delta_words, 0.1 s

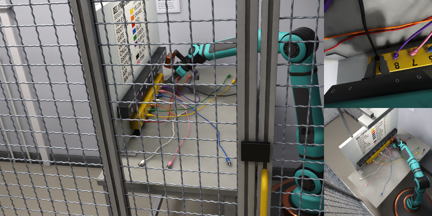R -42 831 1873, -71 68 17, -24 0 -97, 13. Camera 901, -4 47 88, 100 9 0

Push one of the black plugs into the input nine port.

R left 10 away 2 tipaway 0 close 13
